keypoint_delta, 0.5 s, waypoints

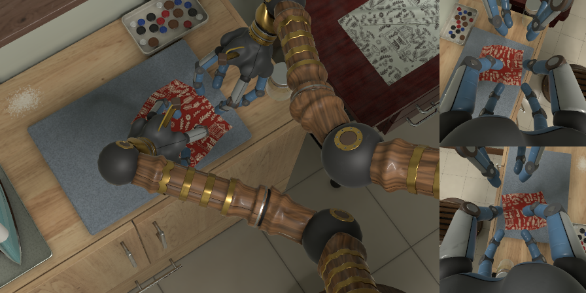R 27 1522 651, -46 79 -41, -5 44 90, 65, tips 0 -42 179, 42 0 179, 0 42 179, -42 0 179. L -60 1521 557, 36 79 50, 90 -44 3, 65, tips 0 42 179, 42 0 179, 0 -42 178, -42 0 178. Camera 1713, 2 94 33, 100 -2 0

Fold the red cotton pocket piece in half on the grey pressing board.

R500585500501498496500502504t500500500i500500501m500500501r500500501 L500585500504498500496502500t500500500i500500500m500500500r500500500
